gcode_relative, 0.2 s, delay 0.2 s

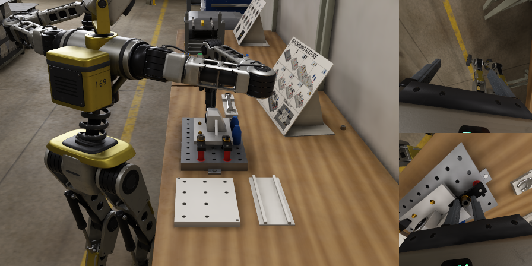R 304 -251 96, 0 0 -100, 98 18 0, 26. L 322 321 182, 0 0 -100, 0 -100 0, 110. Base. Camera -1047 -1031 690, 78 48 -41, 53 -85 2

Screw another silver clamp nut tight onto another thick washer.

T1 G91 G1 X0.0 Y0.0 Z0.0 A0.0 B0.1 C25.2 S26.1
